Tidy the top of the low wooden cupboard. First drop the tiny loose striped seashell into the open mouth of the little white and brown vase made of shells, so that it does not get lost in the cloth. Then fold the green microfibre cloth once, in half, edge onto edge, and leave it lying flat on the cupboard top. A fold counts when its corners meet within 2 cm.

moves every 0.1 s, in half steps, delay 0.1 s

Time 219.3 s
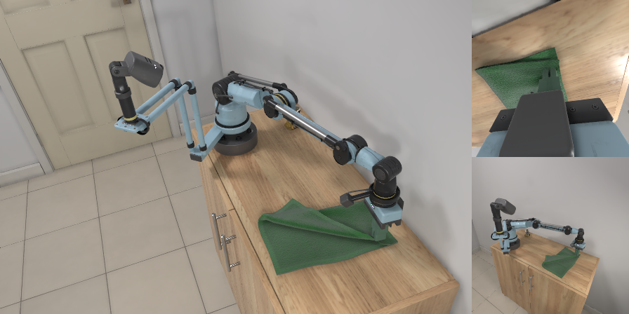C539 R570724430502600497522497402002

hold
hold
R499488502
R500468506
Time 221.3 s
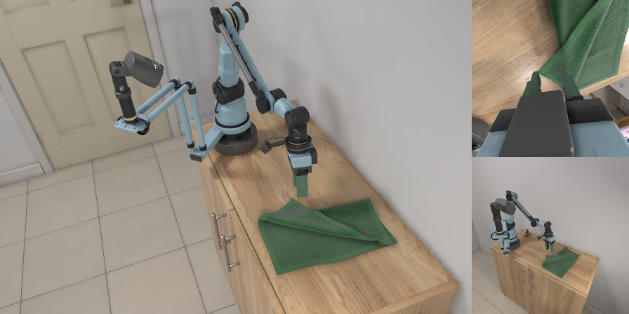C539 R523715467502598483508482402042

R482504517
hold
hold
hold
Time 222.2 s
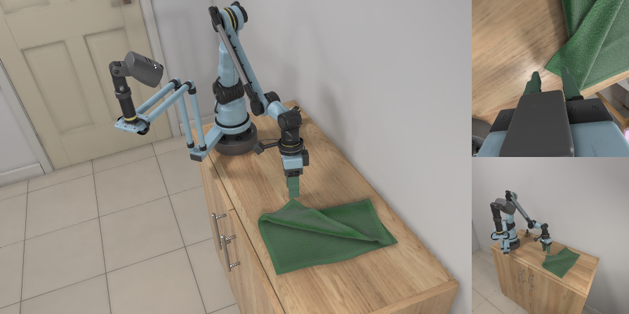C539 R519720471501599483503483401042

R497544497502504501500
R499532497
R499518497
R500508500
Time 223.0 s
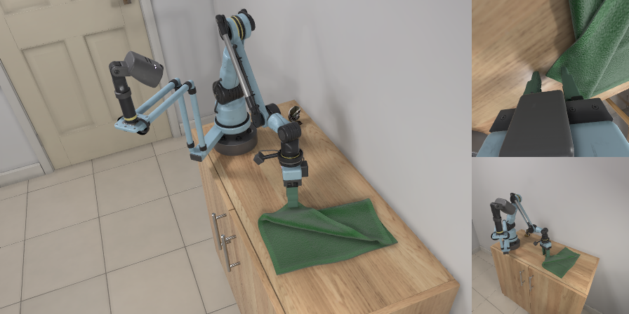C539 R519728471500599485501485401034

R502502496497500501473
hold
hold
hold
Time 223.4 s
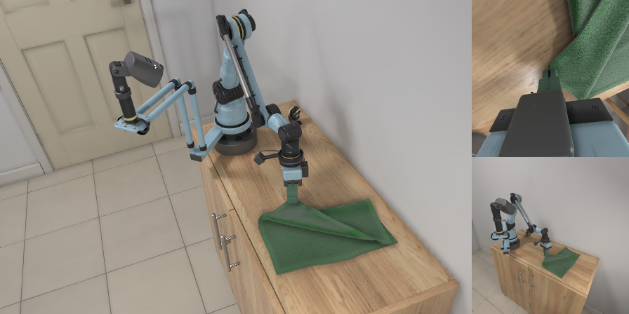C539 R519728470500599484501484401003

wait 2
R497484486503502499500
R492466471504506500500
R488450450509512499500
R484446435511516500500
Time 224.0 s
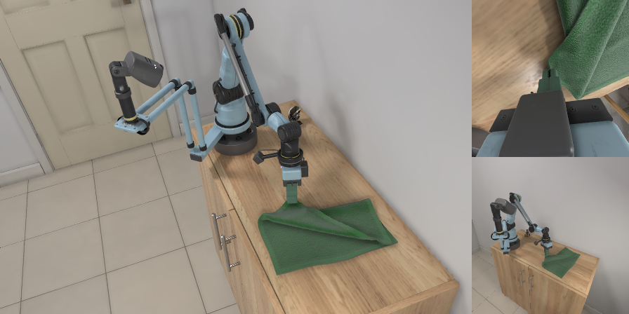C539 R518724467500599486498486401003

R481452421515520500500
R478462411519524497500
R477474404521526496500
R476484401521528496500
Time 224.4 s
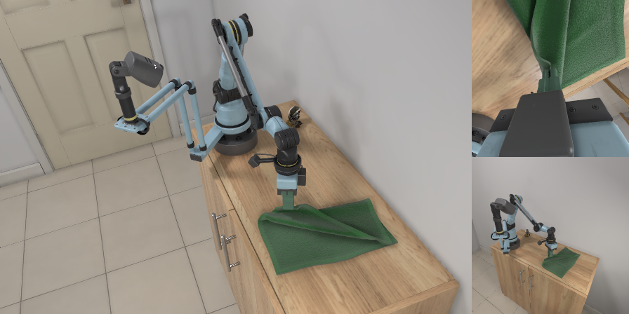C539 R514716451500600497484497401003

R476496400519526495500
R475508397518526494500
R476516400516526493500
R477520404515526495500
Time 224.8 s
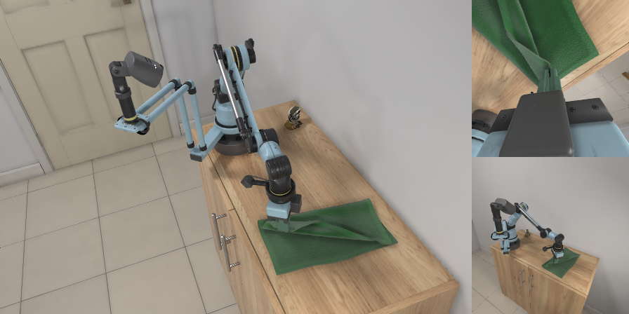C539 R510715432504599511468511406003

R481524419510522496500
R485526431507514499500
R489524448503510497500
R491520459
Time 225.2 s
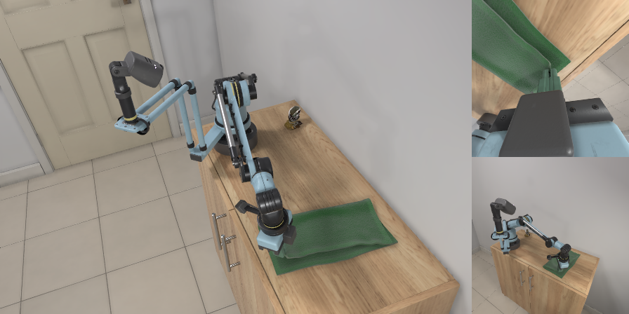C539 R506719417508598518457519412003

R494512478501504498500
R497506490500502500500
hold
hold
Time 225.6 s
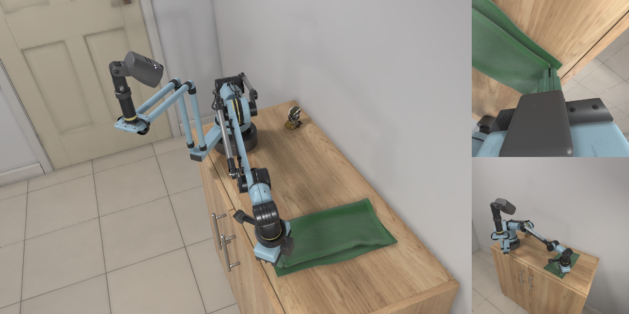C539 R505722413509598518455520413003

hold
hold
R500500500500500500521
hold
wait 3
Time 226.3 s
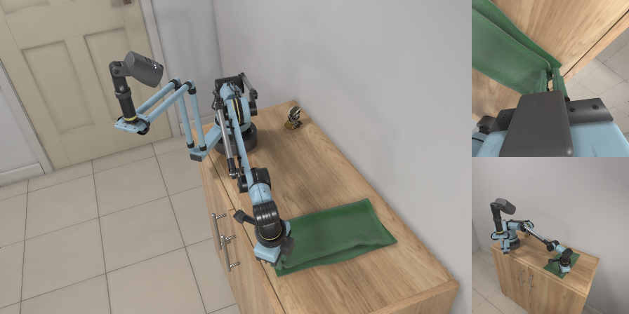C539 R505722413509598518455520413021

hold
R500488500
R500468500
R503446503500498500540
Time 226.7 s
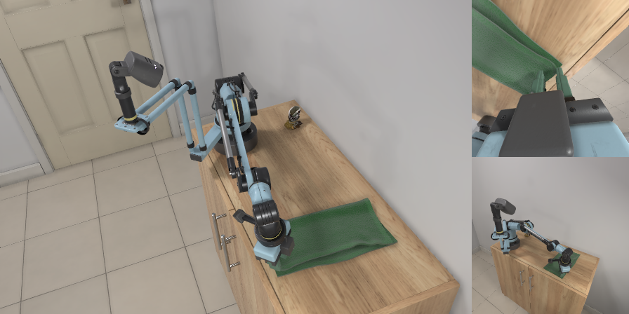C539 R505720413509598518455520413024

R510430508498494499540
R517432516496486500540
R523444522493474501540
R529458529490466503535
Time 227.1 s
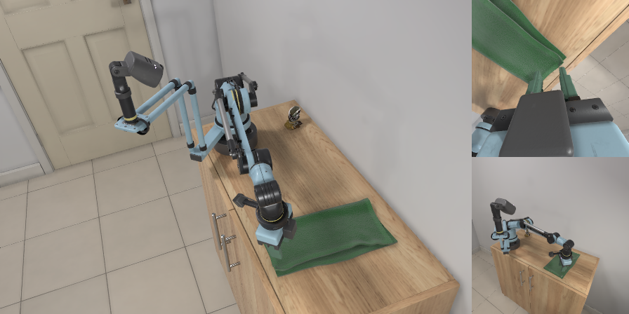C539 R507708415508598516460518410043

R531464534488464502500
R533464535488464502500
R533464535491462501500
R535462536491462501500
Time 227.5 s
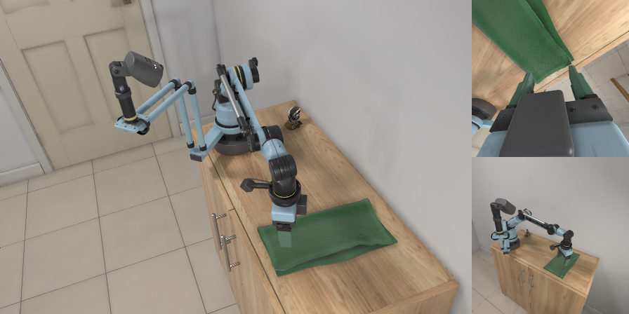C539 R514700422503599510486510402070

R535462536491462501500
R535462536488464502500
R536464534490466503500
R530470532491470501500
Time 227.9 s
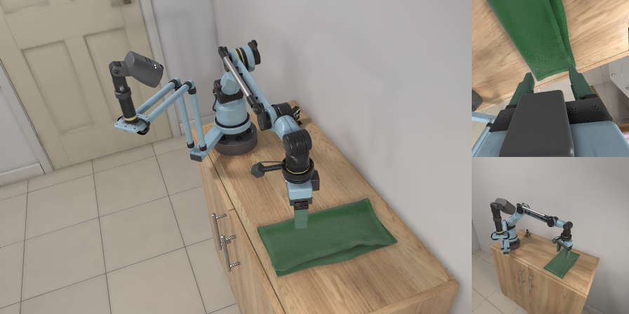C539 R520693428501600504507504400070

R523476522494476500500
R514484514496484500500
hold
R501498503
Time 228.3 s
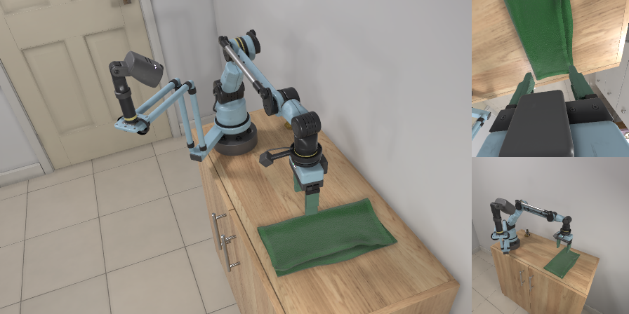C539 R524689432500600500522500402070

hold
hold
hold
hold
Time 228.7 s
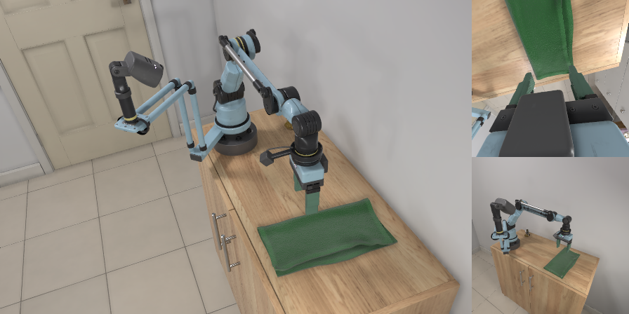C539 R524689432500600500522500402070

hold
hold
hold
hold
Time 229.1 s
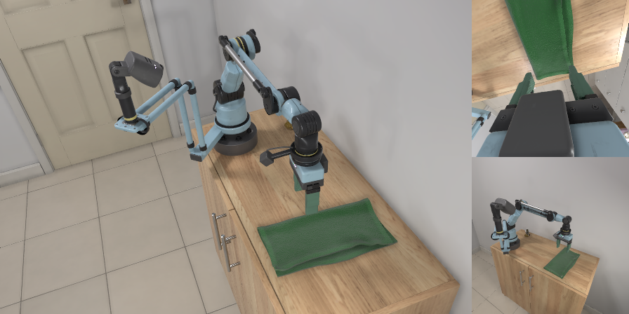C539 R524689432500600500522500402070

done
